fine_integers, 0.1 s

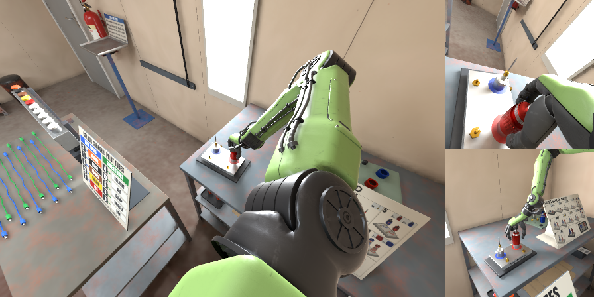R 372 -508 939, 0 0 -100, 85 -52 0, 54, tips 15 12 124, 24 81 125, 6 82 125, -10 41 61. Base. Head -52 50. Camera 97 -61 1586, 39 -51 -77, -79 -61 0
37197,-50824,93881,-27403,-15339,-39,5448,1474,1200,12423,2374,8130,12520,572,8165,12507,-982,4109,6112,0,0,0,-9089,8729

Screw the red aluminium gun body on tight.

37201,-50842,93873,-27300,-15521,-36,5498,1488,1117,12423,2374,8153,12521,568,8185,12502,-983,4032,6494,-7,2,4,-9086,8731
